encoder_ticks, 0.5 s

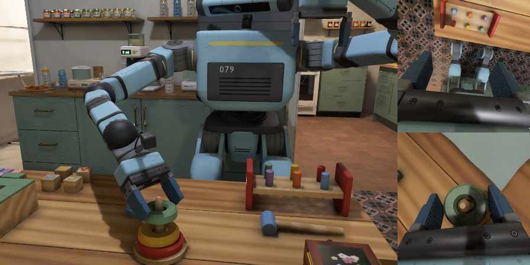R joints 70 28 -75 63 -86 43 -30, 831 -158 106, 45 60 -67, 80 -60 0, 73. L joints 97 30 -68 91 -83 115 -117, 599 166 421, 0 0 -100, 0 -100 0, 94. Torso joints 206. Camera 1405 2 410, -96 -14 -26, -14 99 0
2848,2365,1195,2765,1069,2533,1707,73,3147,2391,1275,3082,1100,3358,720,94,206

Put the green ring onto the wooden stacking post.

2821,2352,1198,2737,1075,2514,1674,63,3147,2391,1274,3080,1100,3358,720,94,206
